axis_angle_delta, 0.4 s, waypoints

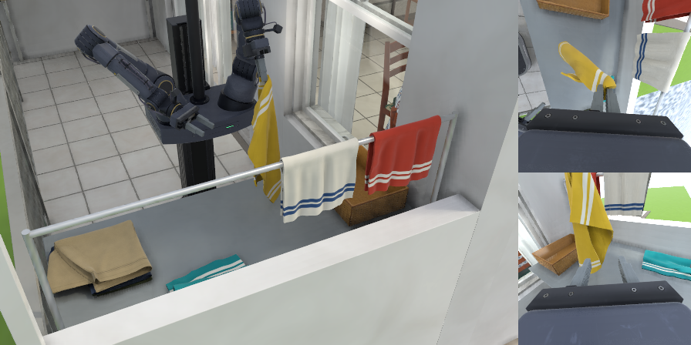R 452 -142 1113, 81 53 -25, 55 -84 1, 50. L 581 25 1340, 47 0 -88, 88 -6 47, 4. Base. Camera 1998 -658 2143, -72 34 -60, 43 90 0

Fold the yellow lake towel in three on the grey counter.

right position: -0.1 2.2 0.4; rotation: -0.12 0.19 -0.98 3.4
left position: 0.3 -0.3 -0.1; rotation: -0.44 0.03 0.90 6.7; gripper: 0.0
